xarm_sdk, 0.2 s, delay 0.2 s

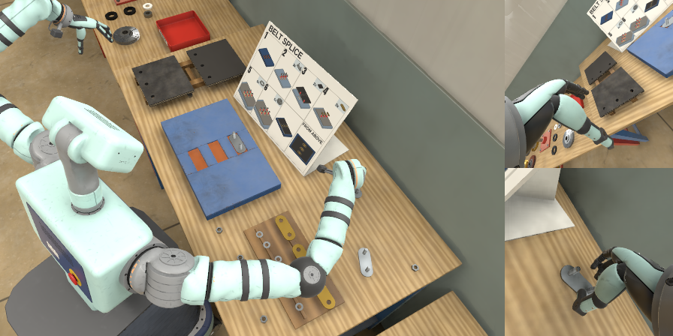R 691 -349 874, 0 0 -100, 100 -2 0, 28, tips 13 11 91, 13 67 91, 5 36 62. L 420 482 1102, 0 0 -100, -99 17 0, 81, tips 13 10 103, 18 -89 104, 3 -90 105. Base. Camera 32 -542 1887, 41 38 -83, 68 -73 0
right.set_servo_cartesian([691.1, -349.0, 873.8, -179.9, 0.2, 88.7])
right.set_gripper_position(299)
right.move_thumb(12.6, 11.0, 91.0)
right.move_index(13.3, 67.3, 91.3)
right.move_middle(5.0, 36.5, 62.2)
left.set_servo_cartesian([420.1, 482.3, 1101.8, -180.0, -0.1, -99.8])
left.set_gripper_position(850)
left.move_thumb(12.7, 10.3, 103.3)
left.move_index(17.8, -89.0, 104.3)
left.move_middle(3.5, -89.5, 105.2)
base.move(0.0, 0.0, 0.0)

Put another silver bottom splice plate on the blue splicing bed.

right.set_servo_cartesian([689.6, -349.9, 853.3, -179.9, 0.1, 88.7])
right.set_gripper_position(301)
right.move_index(13.1, 67.1, 91.3)
right.move_middle(5.1, 36.8, 61.8)
left.set_servo_cartesian([420.0, 482.1, 1102.0, -180.0, -0.2, -99.8])
base.move(0.1, 0.2, 0.0)
